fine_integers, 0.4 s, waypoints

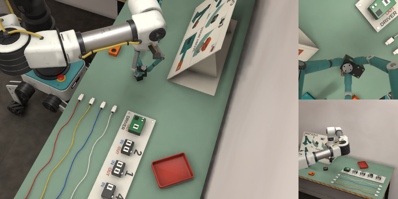R 589 -160 132, 3 3 -100, -92 -39 -4, 23, tips 0 -17 198, 16 9 200, -16 9 199. Camera 846 -807 1095, -17 49 -86, 90 42 6
58892,-15999,13247,-25873,17123,-96,2291,0,-1673,19822,1567,923,19957,-1624,918,19934

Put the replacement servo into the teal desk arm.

56744,-12995,14473,-19997,23204,159,820,0,-571,19437,-632,96,19152,575,98,19133
